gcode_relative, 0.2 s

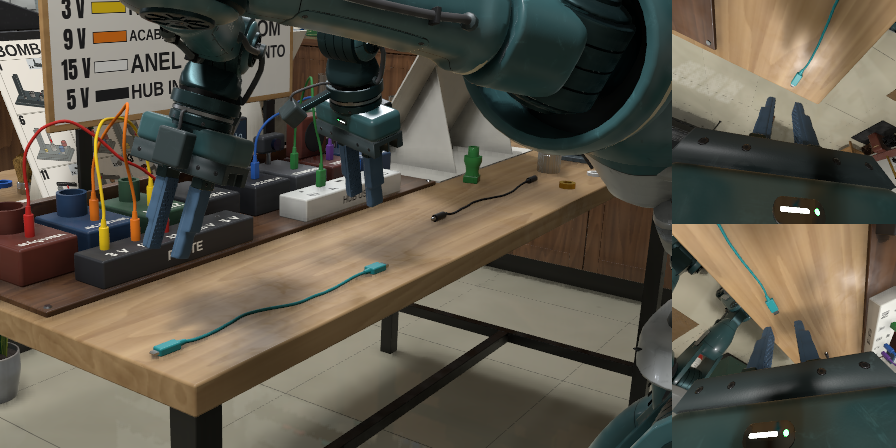R 390 0 110, 6 -28 -96, 96 -24 13, 30. L 407 324 114, 10 29 -95, -97 -17 -15, 25. Base. Camera -237 927 385, 56 -78 -27, -81 -59 3

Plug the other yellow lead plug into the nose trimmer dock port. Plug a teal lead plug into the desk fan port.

T1 G91 G1 X-6.5 Y-3.5 Z-18.0 A-5.4 B3.7 C3.8 S29.5
T2 G91 G1 X-4.3 Y3.5 Z-18.2 A5.4 B4.0 C-4.2 S24.7
